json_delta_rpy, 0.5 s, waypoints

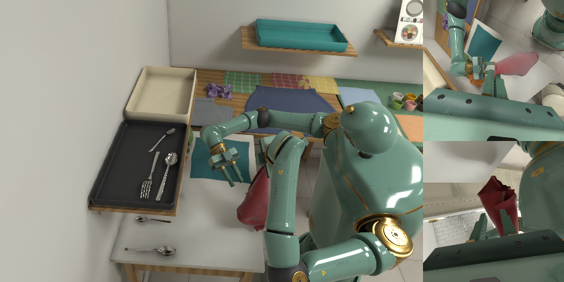R 474 -54 184, -53 74 -42, -82 -58 1, 30. L 410 12 369, 9 -57 -82, -26 78 -57, 2. Base. Camera 576 650 1028, 0 -74 -68, -100 -5 5

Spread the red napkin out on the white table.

{"right": {"position": {"x": 0.3, "y": 0.1, "z": 0.3}}, "left": {"grip": 0.03}, "base": {"forward": -0.3, "left": 0.0, "turn_left": 0.0}}
